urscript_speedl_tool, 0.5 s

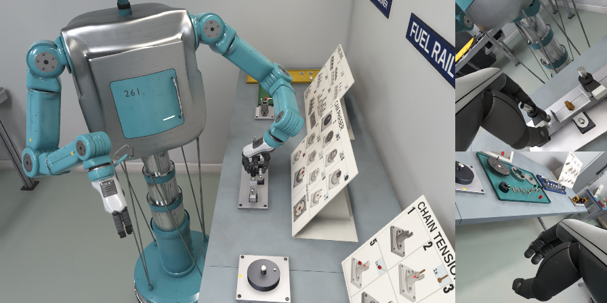R -312 680 636, 0 100 0, 41 0 -91, 37, tips 15 21 124, 21 73 125, 4 73 125. L 51 737 910, 3 100 4, 100 -3 -6, 20, tips 14 -22 124, 15 -68 125, 6 -45 63. Base. Camera 1704, -3 58 81, 100 6 0

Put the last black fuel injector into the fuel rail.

speedl(in_tool([0.000, 0.000, 0.000, 0.00, 0.00, 0.00]), a=5) # right
rq_move(157) # right
set_thumb([0.000, 0.000, 0.000]) # right
set_index([0.000, 0.000, 0.000]) # right
set_middle([0.000, 0.000, 0.000]) # right
speedl(in_tool([-0.001, -0.001, 0.026, 0.00, 0.00, -0.02]), a=5) # left
rq_move(241) # left
set_thumb([0.002, -0.001, 0.000]) # left
set_index([0.000, 0.000, 0.000]) # left
set_middle([0.000, 0.000, 0.000]) # left
set_base([0.000, 0.000, 0.000])
